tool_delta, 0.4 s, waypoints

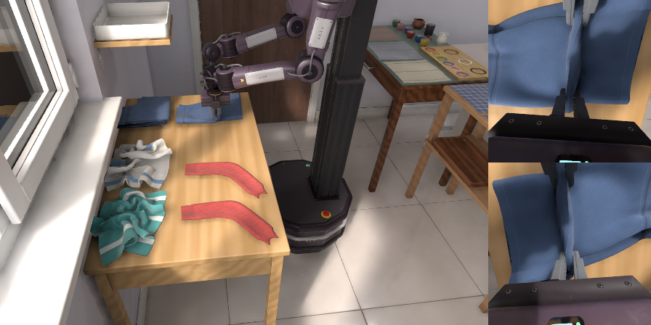R -126 800 1399, 2 98 -17, -99 0 -11, 11. L -111 799 1270, -3 98 17, 99 1 12, 12. Base. Camera 1577, 0 64 77, 100 0 0

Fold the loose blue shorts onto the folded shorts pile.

R499500503500500500495 L499501503499500500494 B500500500
